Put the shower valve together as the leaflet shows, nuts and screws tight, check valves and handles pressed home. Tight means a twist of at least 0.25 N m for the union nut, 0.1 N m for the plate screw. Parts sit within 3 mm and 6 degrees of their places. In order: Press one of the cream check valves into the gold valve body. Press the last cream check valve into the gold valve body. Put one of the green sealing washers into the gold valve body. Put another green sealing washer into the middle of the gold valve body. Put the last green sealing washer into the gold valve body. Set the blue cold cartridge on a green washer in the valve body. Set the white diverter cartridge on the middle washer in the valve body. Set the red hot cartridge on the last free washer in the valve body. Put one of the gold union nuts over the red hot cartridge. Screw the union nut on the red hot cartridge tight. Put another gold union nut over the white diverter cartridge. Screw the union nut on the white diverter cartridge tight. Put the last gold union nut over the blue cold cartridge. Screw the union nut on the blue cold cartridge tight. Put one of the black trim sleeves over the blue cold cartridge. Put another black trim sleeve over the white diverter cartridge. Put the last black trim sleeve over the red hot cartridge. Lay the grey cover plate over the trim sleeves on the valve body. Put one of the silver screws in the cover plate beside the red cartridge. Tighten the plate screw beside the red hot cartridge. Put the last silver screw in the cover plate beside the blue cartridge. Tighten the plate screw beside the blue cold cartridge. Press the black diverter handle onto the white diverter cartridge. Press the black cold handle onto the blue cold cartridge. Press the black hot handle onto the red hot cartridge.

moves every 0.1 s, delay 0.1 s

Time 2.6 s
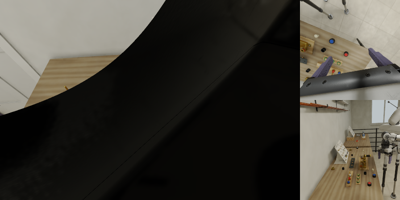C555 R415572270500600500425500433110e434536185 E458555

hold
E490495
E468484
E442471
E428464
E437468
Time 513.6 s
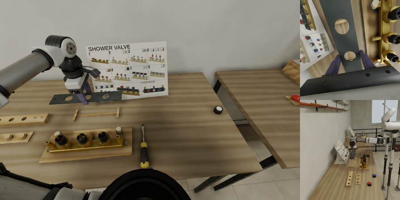C547 R431604351500600500509500400057e414549262 E494547

R504498458
R504499457
R504500458
R503500458e505498458
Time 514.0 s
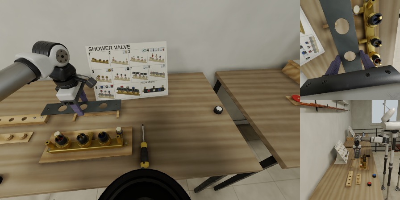C547 R432603334500600500509500400057e413548246 E494547

R503501458
R503503459
R503508464
R502516476
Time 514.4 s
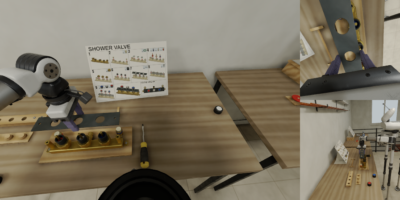C547 R434603317500600500509500400057e415548229 E494547

R501521488
R500522496
R500518499
R500512500
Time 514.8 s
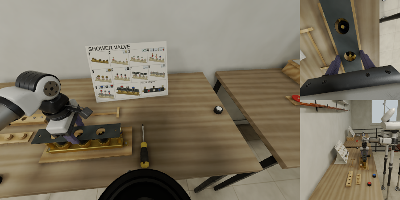C547 R434610311500600500509500400057e416552222 E494547

R500506500
R500502500
hold
R500500500
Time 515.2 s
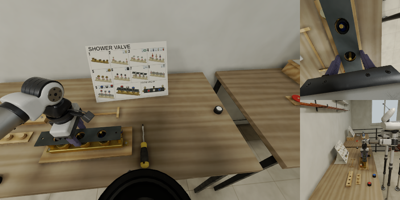C547 R434614311500600500509500400057e415553222 E494547

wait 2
R500500500
R500502499
R500503499
R500503499
R500503500
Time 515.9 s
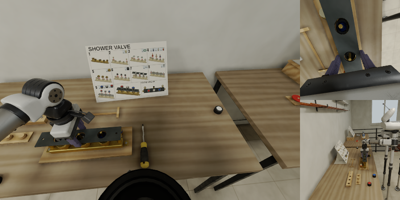C547 R434615310500600500509500400057e415554222 E494547

R500503500
R500503500
R500503500
R500503500
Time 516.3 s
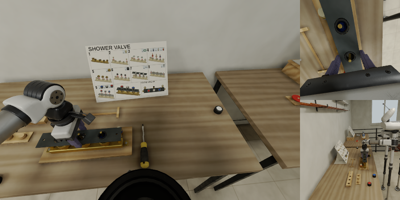C547 R434616310500600500509500400057e415554222 E494547

R500503500
R500503500
R500503500
R500503500
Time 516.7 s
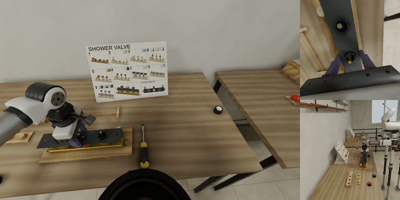C547 R434618310500600500509500400057e415555222 E494547

R500503500
R500503500
R500503500
R500503500
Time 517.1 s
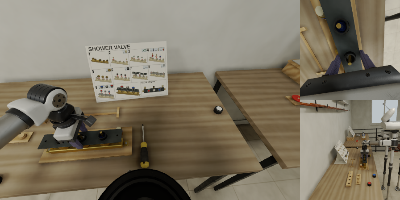C547 R434619310500600500509500400057e415556222 E494547

R500503500
R500503500
R500503500
R500504500
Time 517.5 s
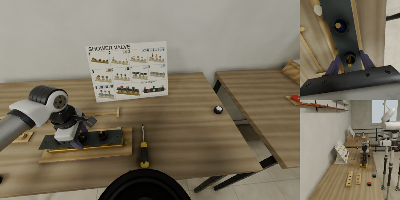C547 R434621311500600500509500400057e415556222 E494547

R500500500
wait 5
R500500500500500500517
hold
hold
hold
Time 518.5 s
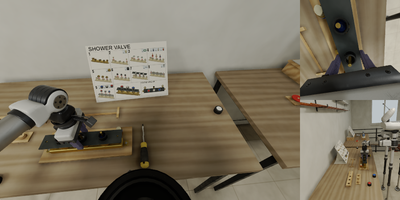C547 R434621310500600500509500400057e415556222 E494547

hold
hold
hold
hold
R500491500
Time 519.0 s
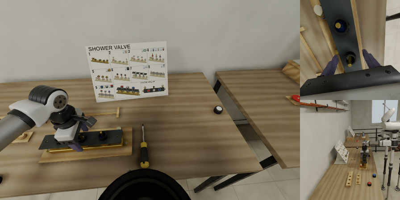C547 R434621310500600500509500400074e415556222 E494547

R500480500
R500468500
R497462501500500500495
R485466508500502500500
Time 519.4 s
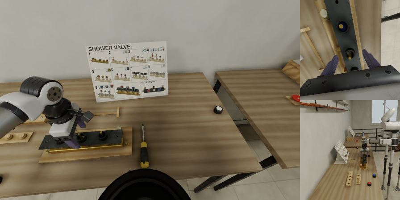C547 R434612310500600500509500400074e416553222 E494547

R472476515500503500489
R462491520500505500500
R457501522500505500490
R454507523500506500500
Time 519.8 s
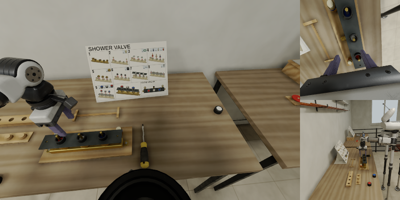C547 R423603317500600500504500400057e415550225 E494547

R454507524500506501494
R454508524500506501500
R454508524500506501494
R454509524500506501500
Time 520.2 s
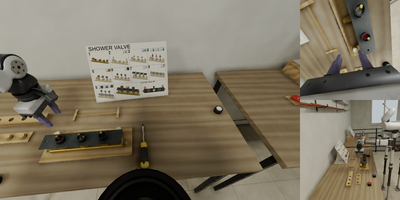C547 R407606325501600500497500400050e412554235 E494547

R454509524500506501493
R454509524501506501500
R454509524501506501494
R455508524501505501500
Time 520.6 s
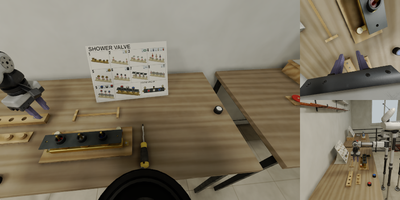C547 R386609335501600500487500401031e410558247 E494547

R455508524500505501495
R458514522500506501500
R463522519500505501500
R476532512500503501500
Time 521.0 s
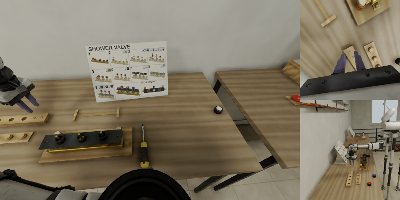C547 R369614344501600500480500402026e410562263 E494547

R490537506
R498535502
R500527501
R500516500
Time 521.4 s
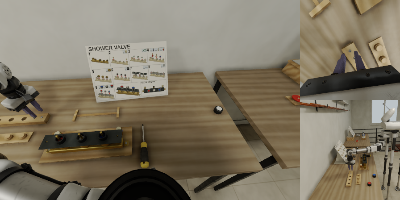C547 R365627347500600500478500402026e411569269 E494547

R500509500
hold
hold
hold
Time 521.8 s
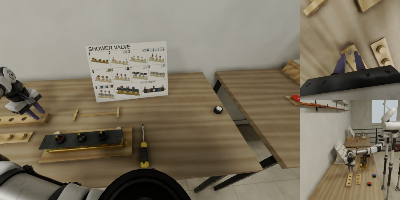C547 R365630347500600500478500402026e410572269 E494547

R500500500500500500503
R499502500
R499504500500500500496
R500505500
R500504500500500500491
R500504500
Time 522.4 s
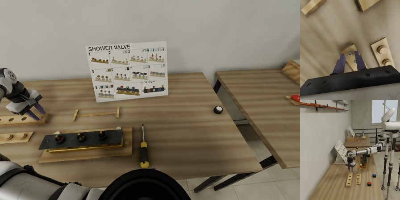C547 R364632347500600500478500402027e410572269 E494547

R500505500
R500505500
R500505500
R500503500
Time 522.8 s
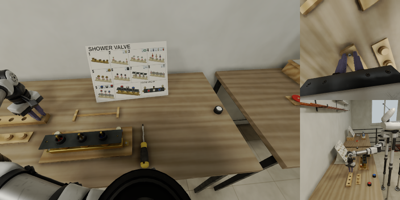C547 R364634347500600500478500402020e410573269 E494547

R500500500500500500503
R500500500500500500503
R500500500500500500503
R500500500500500500503
R500500500500500500496
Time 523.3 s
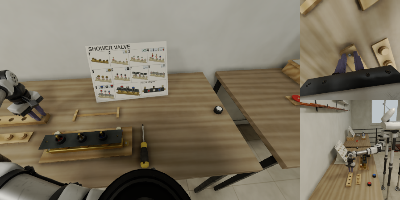C547 R364634347500600500478500402023e410573269 E494547

hold
R500500500500500500494
hold
R501500500500500500483
hold
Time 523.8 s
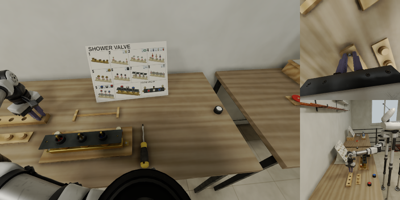C547 R364634347500600500478500402017e410573269 E494547

hold
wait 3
R499496500
R499492500
R500486500
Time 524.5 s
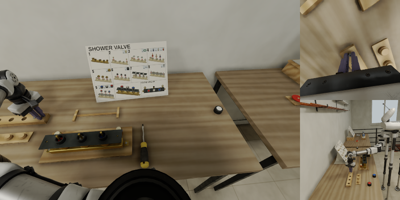C547 R364633347500600500478500402010e410573269 E494547

R501483500
R502478499
R503474497
R508472491
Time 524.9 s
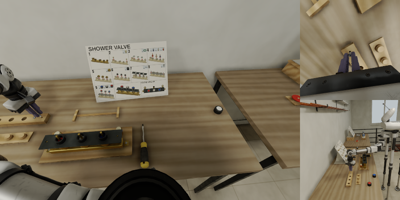C547 R365627347500600500478500402010e410570269 E494547

R512471486
R516470482
R518471480
R522477476
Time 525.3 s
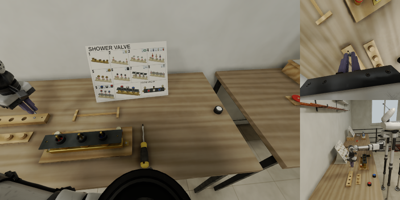C547 R368616343499600500478500402010e410563261 E494547

R524484473
R526492471
R527496470
R528498470
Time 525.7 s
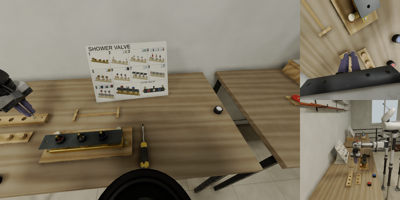C547 R377608333499600500478500402010e410559247 E494547

R528498470
R527498472
R524499474
R521499477
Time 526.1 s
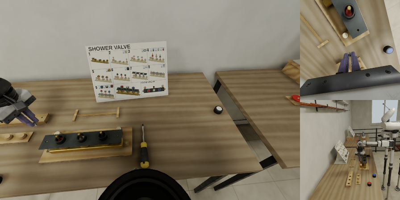C547 R389607320499600500478500402010e412557232 E494547

R519500479
R516502483
R513505486
R510508490
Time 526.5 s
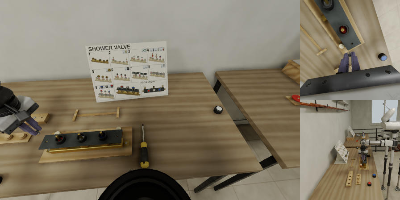C547 R397607311499600500478500402010e414557222 E494547

R507509493
R504508496
R502505497
hold
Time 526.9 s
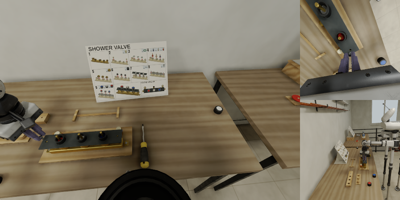C547 R400610308500600500478500402010e415558219 E494547

hold
hold
R500501500
R500502500
R500503500
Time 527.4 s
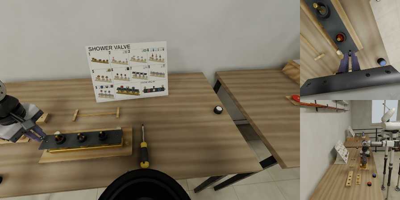C547 R401610307500600500478500402010e415558218 E494547

R500503501
R500503501
R500504501
R500504500
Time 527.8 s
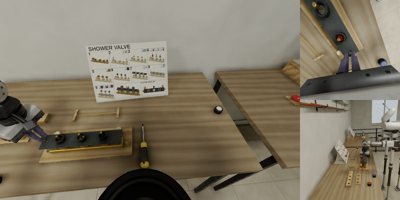C547 R401612308500600500478500402010e415559219 E494547

R500504500
R500503500
R500503500
R500503500
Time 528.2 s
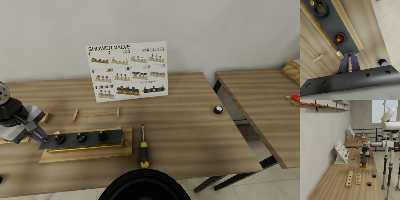C547 R401613308500600500478500402010e415560219 E494547

R500504500
R500504500
R500504500
R500503500
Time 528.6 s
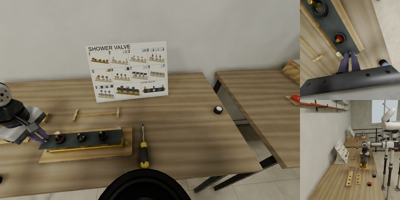C547 R401615308500600500478500402010e415560218 E494547

R500503500
R500503500
R500504500
R500503500
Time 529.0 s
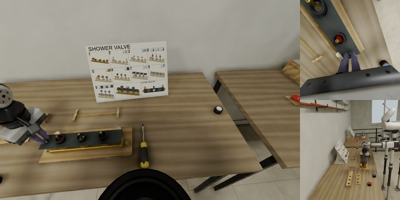C547 R401616308500600500478500402010e415561218 E494547

R500503500
R500502501
R500500500
R500500501
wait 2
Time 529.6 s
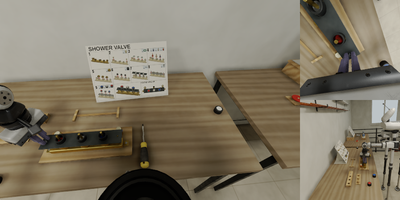C547 R400617307500600500478500402010e415561218 E494547

hold
hold
hold
hold
hold
hold
hold
R500501501
hold
R500502501
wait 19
R500502501500503500500
R500502501500509500500
R500502501501514500500
R500502501501517500500
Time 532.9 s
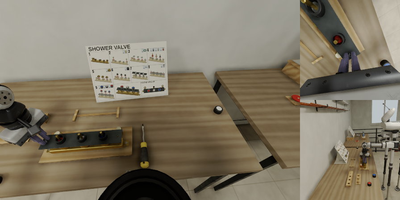C547 R400617308500600500474500404010e415562219 E494547

R500502501500517500500
R500502501500517500500
R500502501500517500500
R500502501500517500500
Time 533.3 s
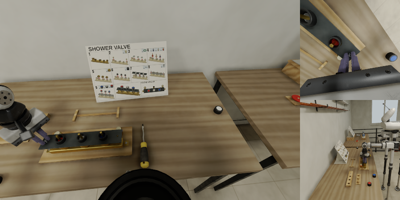C547 R400617308500600500452500412010e414563218 E494547

R500502501500517500500
R500502501500517500500
R500502501500517500500
R500502500500517500500
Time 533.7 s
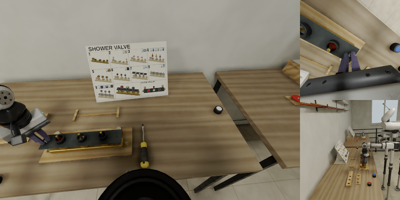C547 R400617308500600500433500425010e414564219 E494547

R500502500501514500500
R500502500500508500500
R500502500500503500500
hold
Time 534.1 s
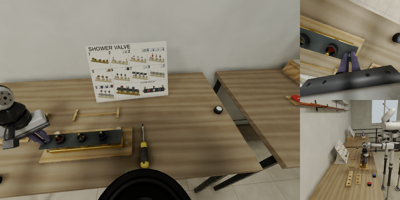C547 R401617308500600500421500439010e414565218 E494547

hold
R500500500500500500514
R500500500500500500508
hold
hold
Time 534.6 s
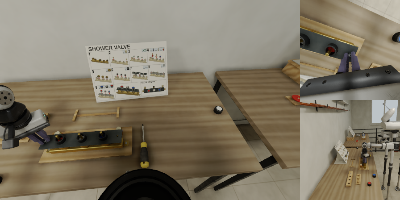C547 R401617308500600500421500439013e414565218 E494547

hold
hold
hold
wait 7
R500500500500494500500
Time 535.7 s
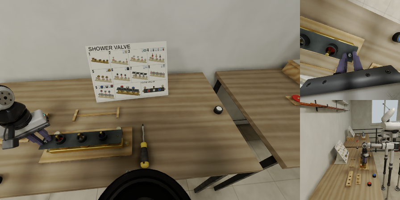C547 R401617308500600500421500439018e414565218 E494547

R500500500500482500500
R500500500500472500500
R500500500500467500500
R500500499500466500500
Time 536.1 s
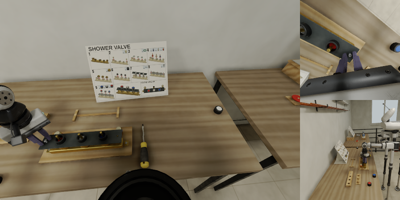C547 R401617308499600500440500420018e414564218 E494547

R500500499500467500500
R501500500500467500500
R501500500500467500500
R501500500500467500500
